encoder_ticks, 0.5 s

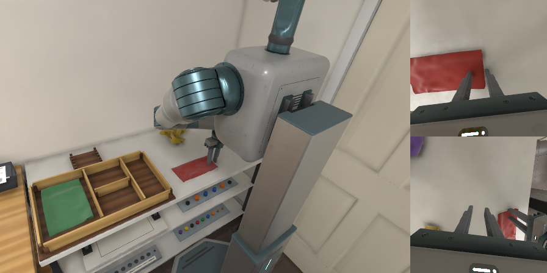R joints 57 43 -78 82 81 -81 -34, 571 -301 108, -22 13 -97, -91 33 25, 34. L joints 53 -10 -107 76 56 -77 -85, 394 -173 7, 0 5 -100, -1 -100 -5, 36. Torso joints 928. Base. Camera -319 550 855, 62 -56 -56, -60 -79 12
2692,2541,1164,2978,2975,1121,1661,34,2651,1937,835,2913,2684,1171,1086,36,928,0,0,2048

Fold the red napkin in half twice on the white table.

2692,2540,1164,2976,2976,1122,1658,34,2644,1934,833,2897,2681,1180,1078,32,928,0,0,2048
